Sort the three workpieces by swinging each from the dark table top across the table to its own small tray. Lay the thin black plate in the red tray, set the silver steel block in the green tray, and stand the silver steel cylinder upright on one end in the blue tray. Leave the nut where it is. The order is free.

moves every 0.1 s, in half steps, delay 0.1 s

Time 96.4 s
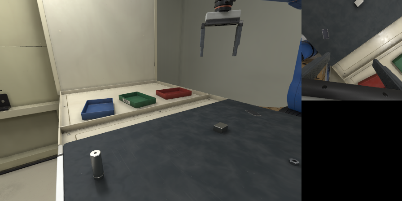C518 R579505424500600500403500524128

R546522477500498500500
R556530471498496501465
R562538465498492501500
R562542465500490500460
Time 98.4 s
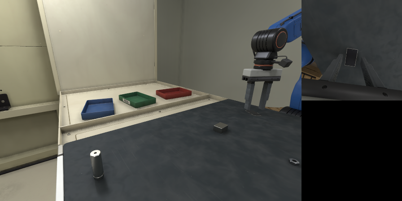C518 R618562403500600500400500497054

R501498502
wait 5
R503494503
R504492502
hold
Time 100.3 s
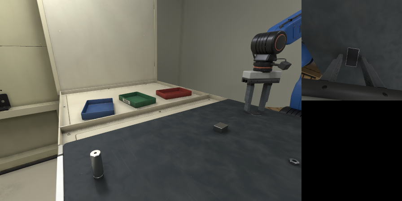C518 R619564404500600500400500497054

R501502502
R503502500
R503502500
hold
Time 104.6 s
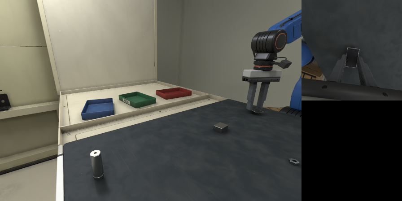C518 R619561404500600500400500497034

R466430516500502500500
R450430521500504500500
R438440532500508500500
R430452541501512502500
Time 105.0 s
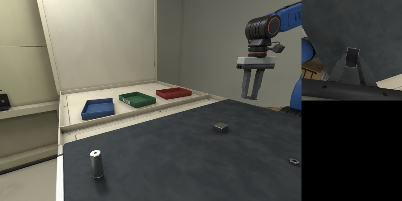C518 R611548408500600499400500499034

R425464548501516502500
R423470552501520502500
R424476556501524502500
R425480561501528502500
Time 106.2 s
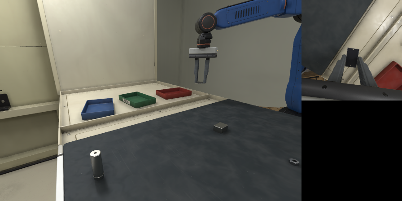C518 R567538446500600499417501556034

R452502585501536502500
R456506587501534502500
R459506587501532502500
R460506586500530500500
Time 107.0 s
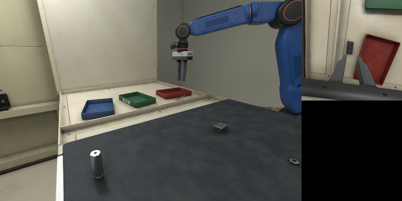C518 R549543482500600500449501586030

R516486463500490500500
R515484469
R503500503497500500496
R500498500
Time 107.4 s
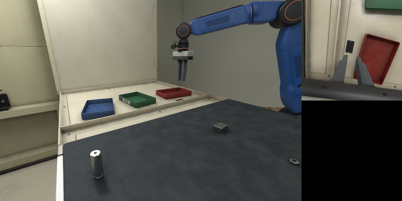C518 R550542479500600500447500585021

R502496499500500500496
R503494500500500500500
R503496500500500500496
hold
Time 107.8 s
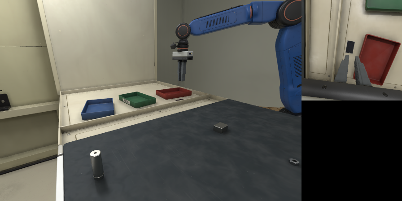C518 R550542479500600500447501585013

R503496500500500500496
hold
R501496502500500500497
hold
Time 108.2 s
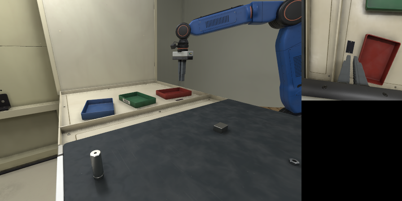C518 R550542479501600500447501585001

R503498500500500500524
R503500500
R500506497498500501537
R498516494
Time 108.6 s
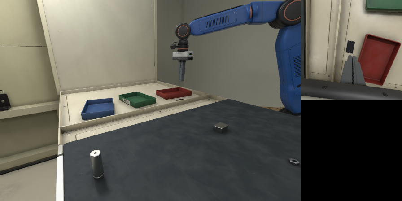C518 R550542479501600500447501585013

R498528494500502500519
R501542492
R502554490500504500500
R502560490500504503500
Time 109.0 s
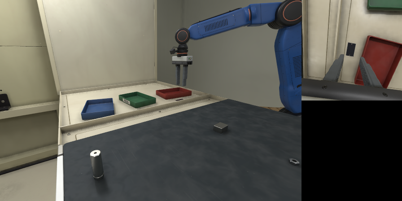C518 R550550477501600500448501585047

R502564493500504503500
R502560496
R500556497
R502544499
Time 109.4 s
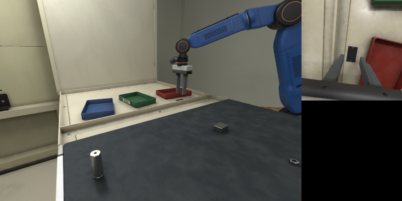C518 R550563476500600500450500586047

R503534500
R503518503
R503508503
R501500502
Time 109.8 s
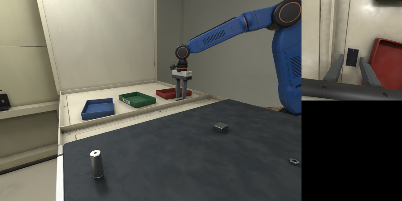C518 R550570475500600499450500586047

hold
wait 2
R501498502
R500500500
R500502500
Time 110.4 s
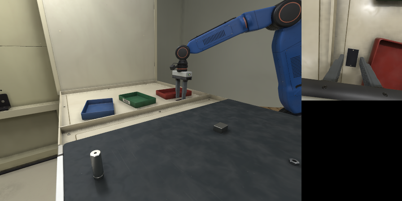C518 R550571475500600500450500587047

R501502502
R503502503
R503502503
R501502502
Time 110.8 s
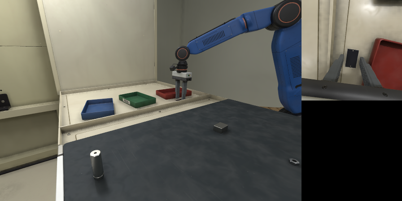C518 R549572476500600500450500587047

hold
R502500499
hold
hold
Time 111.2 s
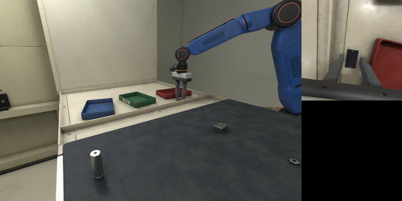C518 R549573476500600499450500587047

R501498502
hold
R503500503
hold
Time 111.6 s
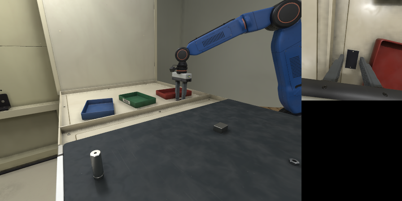C518 R549573475500600499450500586047

R501496502
hold
R503496500
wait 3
R501496502500500500497
hold
hold
R503496500
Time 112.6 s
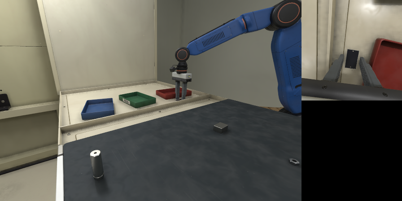C518 R549573476500600500450500586044

R503496500500500500497
hold
R501496502500500500497
hold
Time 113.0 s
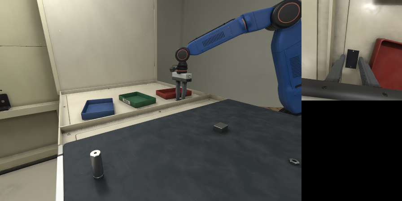C518 R550573475500600500450500586038

R501496502500500500497
hold
R503496500500500500497
hold
hold
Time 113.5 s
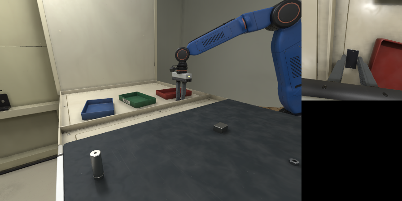C518 R550573476500600500450500586035

hold
R501492502
R501484502
R500468503
R500454506
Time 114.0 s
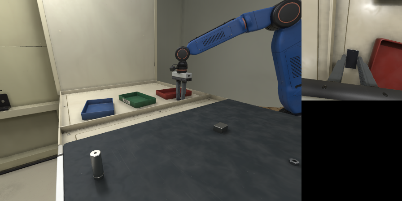C518 R550572476500600500450500586034

R497440515
R495438525
R491448542498502501500
R488466557500504500500
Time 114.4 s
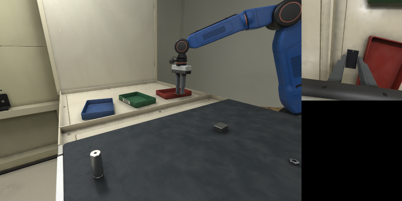C518 R548561479500600500450500587034

R489484567500506500500
R489496570500506500500
R488504576500506500500
R488510576500506500500
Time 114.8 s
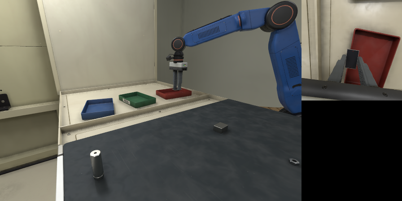C518 R546559492500600499453501588034

R487522568
R490536553
R492540533
R498540520
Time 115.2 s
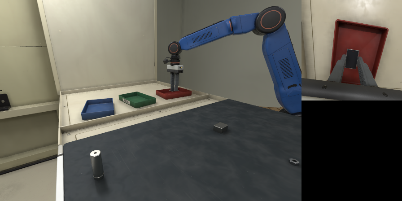C518 R543565505500600499455501589034

R502528509
R505518503
R503506500
R501500502500502500500
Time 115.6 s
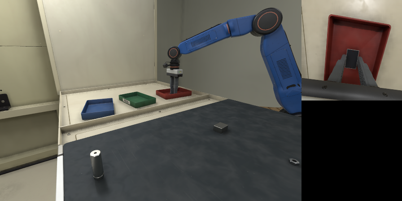C518 R543571507500600499455501589034

hold
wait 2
R500498500
R500500500
R501502502
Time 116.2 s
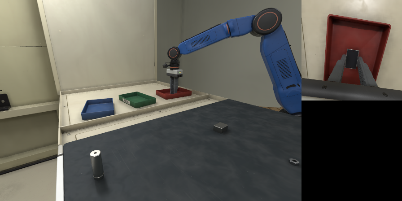C518 R543571507500600499456501590034

R503502503
hold
R503498500
R503498500
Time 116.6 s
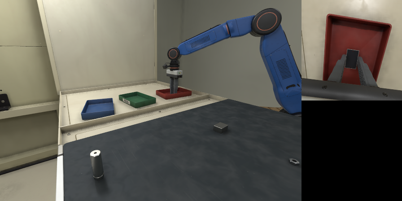C518 R543572507500600499456501590034

R501500502
hold
hold
hold
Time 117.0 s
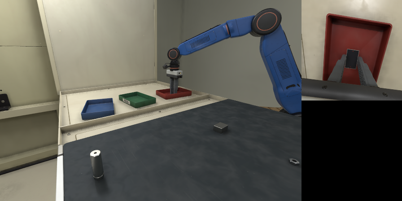C518 R543572507500600499456501590034

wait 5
R501496502500500500522
hold
hold
R502496499
hold
hold
hold
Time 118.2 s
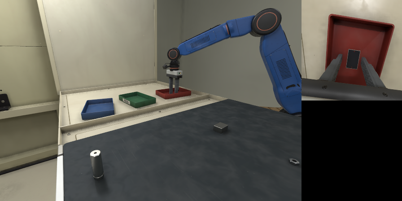C518 R543572507500600499456501590056

hold
R501492502
R501486502
R503474503
R503460500
R502444493
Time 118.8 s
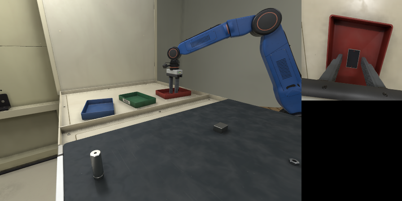C518 R543570507500600499456501590056

R503432482
R505428462
R509432440
R512442419500498500500
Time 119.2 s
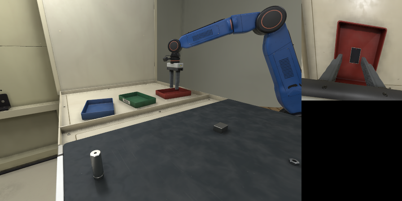C518 R543558503500600499456501590056

R515450409
R517458402500496500500
R518462401498496501500
R518470401497494500500
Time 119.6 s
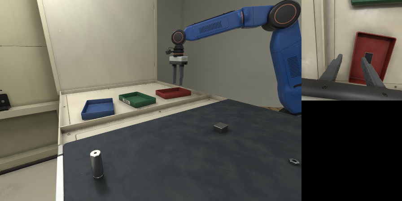C518 R546548485500600500455500589056

R517474402497494500500
R516480398499494498500
R519478395498494501500
R519480395498494501500
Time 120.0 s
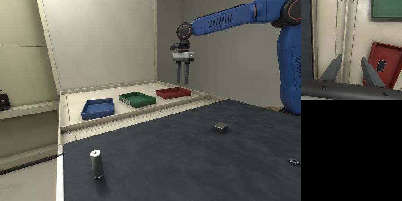C518 R549543464500600500451500587056

R520480397497492500500
R517484396499492498500
R516484398497492500500
R517484396497492500500
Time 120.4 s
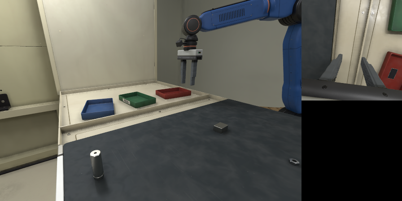C518 R552540443500600500447500585056

R520486397497494500500
R520490394498494501500
R520490397498494501500
R520490397497494500500
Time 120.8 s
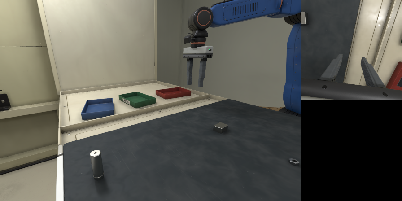C518 R556538421500600500443500582056

R520490397497494500500
R517492396
R516496398499496498500
R514506399
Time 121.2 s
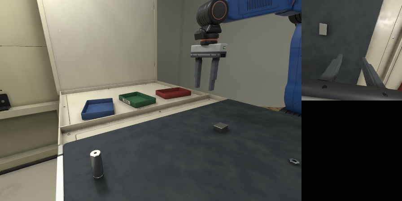C518 R559537400499600500440500580056

R516514398
R515522401
R518530406
R513548423
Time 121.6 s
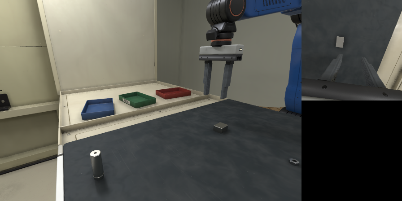C518 R562540379500600500439500579056

R510562444
R508572469
R510570487
R507560496
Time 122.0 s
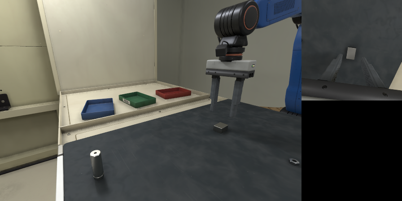C518 R564551367500600500439500579056

R504544499498500501500
R503526500
R501514502
R501504502
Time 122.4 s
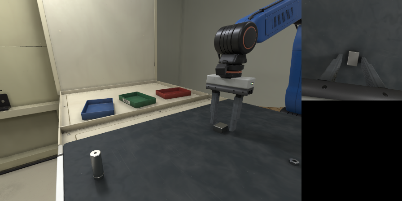C518 R565564365500600499439500579056

hold
hold
R497498503500500500495
R493502504
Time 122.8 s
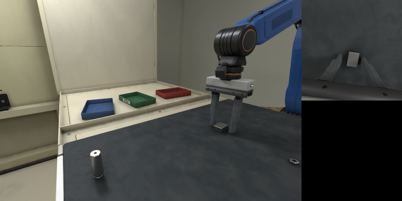C518 R565565366500600499439501579056

R494502502
hold
hold
R501496502500500500495
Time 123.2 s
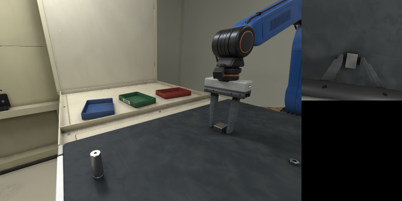C518 R564566366500600499439501579051

hold
R501496502500500500495
hold
R501496502498500501495
